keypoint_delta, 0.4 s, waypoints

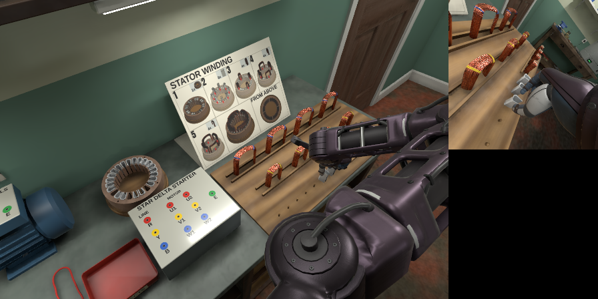R 274 609 464, 0 100 0, 78 0 63, 14, tips 13 20 105, 13 58 106, 5 36 62, -8 34 55, -18 33 50. Base. Camera 674, -3 74 67, 100 4 0

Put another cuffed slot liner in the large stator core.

R500515501503500503496500497t500500500i500500500m500499500r500500500l500500499 B500500500
